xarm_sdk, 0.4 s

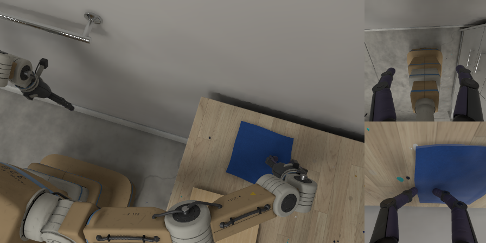R 365 -767 929, 47 -1 -88, 3 100 0, 31, tips 0 -24 146, 0 23 147. L 346 -18 898, 0 0 -100, 0 -100 0, 126, tips 0 75 146, 0 -74 147. Camera 120 -527 1905, 27 8 -96, 29 -96 0
right.set_servo_cartesian([364.9, -766.5, 928.6, 179.9, 28.1, 178.4])
right.set_gripper_position(207)
right.move_thumb(0.0, -24.0, 146.1)
right.move_index(0.0, 23.3, 146.7)
left.set_servo_cartesian([346.2, -18.1, 898.3, -179.9, 0.1, 0.0])
left.set_gripper_position(850)
left.move_thumb(0.0, 74.6, 146.0)
left.move_index(0.0, -74.1, 146.5)

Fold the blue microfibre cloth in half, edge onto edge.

right.set_servo_cartesian([364.9, -765.0, 922.1, 179.9, 28.1, 178.5])
right.set_gripper_position(210)
right.move_thumb(0.0, -24.5, 146.1)
right.move_index(0.0, 23.4, 146.6)
left.set_servo_cartesian([346.3, -17.9, 898.1, -180.0, 0.0, 0.0])
